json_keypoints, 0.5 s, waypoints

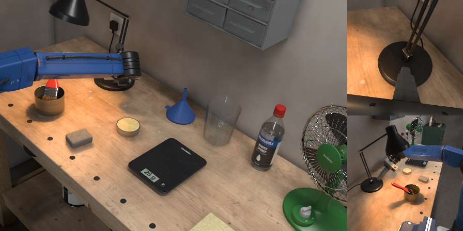R 968 -38 41, 42 62 -67, 83 -56 0, 0. Camera -15 -1061 932, 65 48 -59, 66 -74 14
{"arm": {"points": [917.3, -111.7, 121.3, 959.3, -32.3, 41.1, 975.9, -43.5, 41.2]}}

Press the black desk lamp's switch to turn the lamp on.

{"arm": {"points": [894.1, -145.1, 189.8, 919.3, -54.6, 109.4, 969.0, -88.2, 109.5]}}
